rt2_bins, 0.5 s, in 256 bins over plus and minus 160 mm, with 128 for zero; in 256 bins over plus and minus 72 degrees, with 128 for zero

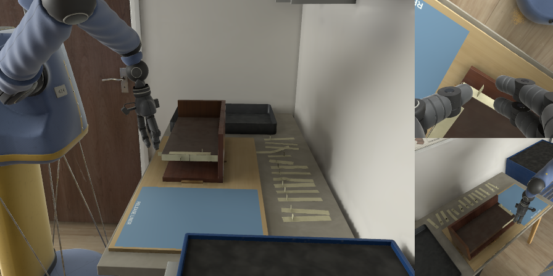R 529 -169 156, 16 0 -99, -49 87 -8, 27, tips 0 -26 176, 15 24 178, -15 24 178. Base. Camera 815 -1462 649, -6 94 -34, 100 7 0

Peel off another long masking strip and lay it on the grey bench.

0 130 128 115 128 128 128 224 128 131 128 128 124 128 128 124 128 128 128 128
